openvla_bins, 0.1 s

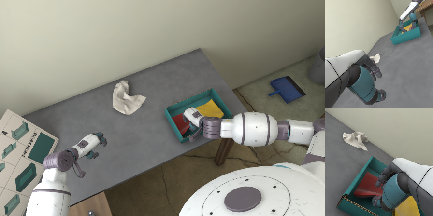R 141 82 1372, -3 39 92, -43 -84 34, 29, tips 21 33 153, 30 82 155, 6 83 155. L -303 196 1266, 16 32 93, -47 85 -22, 37, tips 22 -29 153, 30 -87 155, 6 -87 154. Base. Camera 2007, -4 -52 -85

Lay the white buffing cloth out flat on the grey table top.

128 126 126 125 129 127 70 128 127 128 128 129 128 128 130 128 128 128 128 128 128 128 80 128 128 128 128 128 128 128 128 128 128 128 128
